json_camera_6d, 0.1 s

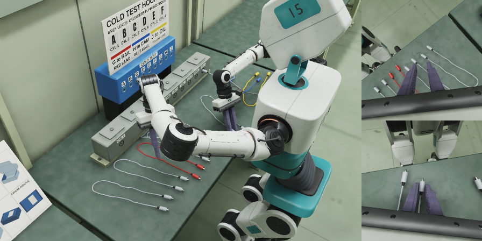R 240 41 1563, 24 90 38, -80 40 -45, 19. L -65 115 1204, 15 91 38, -90 28 -33, 27. Base. Camera 1103, 1 -73 -68
{"right": {"position": [0.240, 0.041, 1.563], "rotation": [0.555, 0.196, -0.809, -0.798, 0.400, -0.451], "gripper": 0.019}, "left": {"position": [-0.065, 0.115, 1.204], "rotation": [0.410, 0.298, -0.862, -0.901, 0.283, -0.330], "gripper": 0.027}, "base": [0.000, 0.000, 0.000]}

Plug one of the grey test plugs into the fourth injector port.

{"right": {"position": [0.240, 0.041, 1.563], "rotation": [0.554, 0.192, -0.810, -0.798, 0.399, -0.451], "gripper": 0.000}, "left": {"position": [-0.065, 0.115, 1.204], "rotation": [0.410, 0.298, -0.862, -0.900, 0.283, -0.330], "gripper": 0.027}, "base": [0.000, 0.000, 0.000]}
